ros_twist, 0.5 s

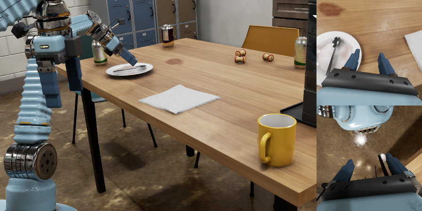R 313 13 207, 0 0 -100, 0 100 0, 94. L 226 769 87, 61 28 -74, 40 -92 -1, 55. Camera 680 -667 439, -23 91 -35, 97 21 -8

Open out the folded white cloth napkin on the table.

right_twist: {linear: {x: 0.000, y: 0.000, z: 0.000}, angular: {x: 0.00, y: 0.00, z: 0.00}}
right_gripper: {position: 0.094}
left_twist: {linear: {x: 0.159, y: -0.167, z: -0.031}, angular: {x: -0.19, y: 0.49, z: -0.05}}
left_gripper: {position: 0.069}
